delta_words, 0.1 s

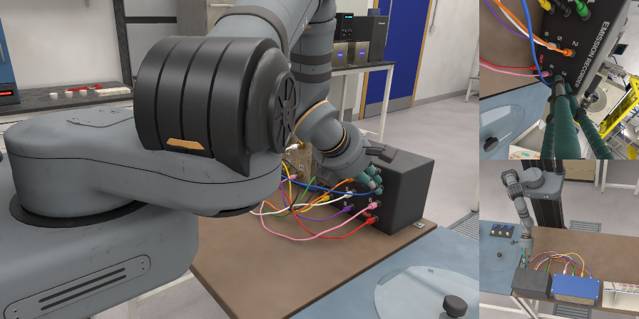R 303 346 706, 62 65 43, -22 -38 90, 15. Base. Camera 473, 0 37 93, 100 0 0

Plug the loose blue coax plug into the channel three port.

R near 1 tipaway 1 tipright 1 close 14 B500500500
